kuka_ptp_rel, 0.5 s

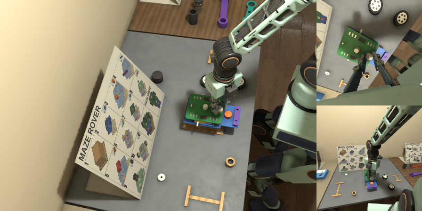R joints 22 3 53 137 -5 41 69, 294 147 115, 1 -1 -100, -57 -82 0, 24. Torso joints 305. Base. Camera 148 757 1140, 28 -44 -85, -90 -42 -8

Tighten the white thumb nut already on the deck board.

PTP_REL {A1 -1.82, A2 0.12, A3 -1.87, A4 -0.17, A5 -0.03, A6 0.02, A7 16.97}
GRIP(20.2)
